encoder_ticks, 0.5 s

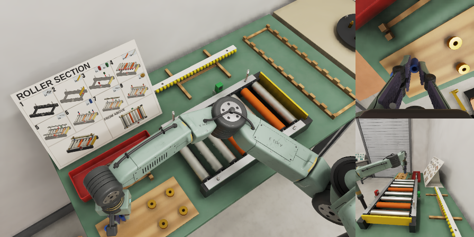R joints -18 105 -90 77 104 -94 126, 543 502 914, 0 0 -100, -50 -87 0, 15. Torso joints 618. Base. Camera 236 486 1815, 46 -29 -84, -55 -84 -2
1841,3239,1028,2928,3233,982,3482,15,618,0,0,2048

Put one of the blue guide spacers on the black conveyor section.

1910,3303,1090,2926,3285,908,3492,8,619,0,0,2048
